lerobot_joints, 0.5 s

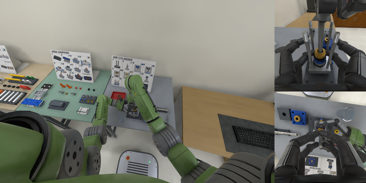R joints -38 -2 62 53 121 147 60, 441 79 182, 0 0 -100, -14 99 0, 0, tips 18 -7 144, 18 5 143, -18 12 146, -18 -11 146. L joints 19 -2 34 42 117 -129 26, 459 83 101, 0 -97 -26, -100 0 0, 73, tips 18 44 147, 18 -44 147, -18 -22 147, -18 22 146. Torso joints 809. Base. Camera 106 12 826, 58 8 -81, 14 -99 0
{"right_j1.pos": -37.6, "right_j2.pos": -2.4, "right_j3.pos": 61.6, "right_j4.pos": 53.0, "right_j5.pos": 120.7, "right_j6.pos": 146.7, "right_j7.pos": 60.4, "right_grip.pos": 0, "right_thumb_x.pos": 18.2, "right_thumb_y.pos": -7.4, "right_thumb_z.pos": 143.9, "right_index_x.pos": 18.4, "right_index_y.pos": 4.5, "right_index_z.pos": 143.4, "right_middle_x.pos": -18.4, "right_middle_y.pos": 11.7, "right_middle_z.pos": 145.8, "right_ring_x.pos": -18.4, "right_ring_y.pos": -11.2, "right_ring_z.pos": 145.5, "left_j1.pos": 18.6, "left_j2.pos": -2.1, "left_j3.pos": 34.3, "left_j4.pos": 42.1, "left_j5.pos": 116.7, "left_j6.pos": -129.4, "left_j7.pos": 26.2, "left_grip.pos": 58, "left_thumb_x.pos": 18.4, "left_thumb_y.pos": 44.3, "left_thumb_z.pos": 146.5, "left_index_x.pos": 18.4, "left_index_y.pos": -44.3, "left_index_z.pos": 146.6, "left_middle_x.pos": -18.4, "left_middle_y.pos": -21.5, "left_middle_z.pos": 146.8, "left_ring_x.pos": -18.4, "left_ring_y.pos": 22.2, "left_ring_z.pos": 146.2, "t1.pos": 809.4, "forward.pos": 0.0, "left.pos": 0.0, "turn_left.pos": 0.0}

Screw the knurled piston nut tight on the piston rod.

{"right_j1.pos": -36.8, "right_j2.pos": -4.2, "right_j3.pos": 65.7, "right_j4.pos": 49.6, "right_j5.pos": 122.5, "right_j6.pos": 144.4, "right_j7.pos": 41.5, "right_grip.pos": 0, "right_thumb_x.pos": 18.2, "right_thumb_y.pos": 14.3, "right_thumb_z.pos": 130.4, "right_index_x.pos": 18.4, "right_index_y.pos": -25.6, "right_index_z.pos": 121.4, "right_middle_x.pos": -18.4, "right_middle_y.pos": -25.9, "right_middle_z.pos": 120.3, "right_ring_x.pos": -18.4, "right_ring_y.pos": 25.9, "right_ring_z.pos": 120.1, "left_j1.pos": 18.6, "left_j2.pos": -2.2, "left_j3.pos": 34.4, "left_j4.pos": 42.2, "left_j5.pos": 116.7, "left_j6.pos": -129.5, "left_j7.pos": 26.2, "left_grip.pos": 58, "left_thumb_x.pos": 18.4, "left_thumb_y.pos": 44.5, "left_thumb_z.pos": 146.5, "left_index_x.pos": 18.4, "left_index_y.pos": -44.6, "left_index_z.pos": 146.6, "left_middle_x.pos": -18.4, "left_middle_y.pos": -13.2, "left_middle_z.pos": 144.6, "left_ring_x.pos": -18.4, "left_ring_y.pos": 14.7, "left_ring_z.pos": 143.8, "t1.pos": 809.5, "forward.pos": 0.0, "left.pos": 0.1, "turn_left.pos": 0.0}
